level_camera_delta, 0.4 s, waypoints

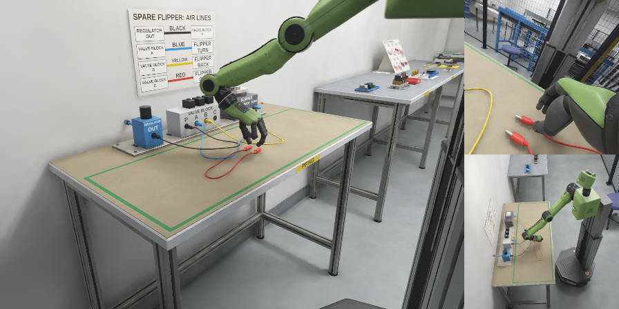R 69 347 989, 19 98 10, 82 -10 -56, 23, tips 15 28 125, 24 66 125, 6 66 125, -10 40 66. Base. Camera 1245, 0 37 93, 100 1 0

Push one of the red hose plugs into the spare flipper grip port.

R508527512495495510501t500500500i500500500m500500500r500500499 B500500500
